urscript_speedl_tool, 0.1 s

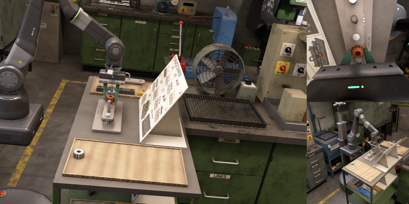R -106 639 1418, 0 100 0, -100 0 -4, 38. Base. Camera 737, 5 41 91, 99 -13 0

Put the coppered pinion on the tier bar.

speedl(in_tool([0.007, -0.003, 0.033, 0.00, 0.00, 0.00]), a=5)
rq_move(187)
set_base([0.000, 0.000, 0.00])
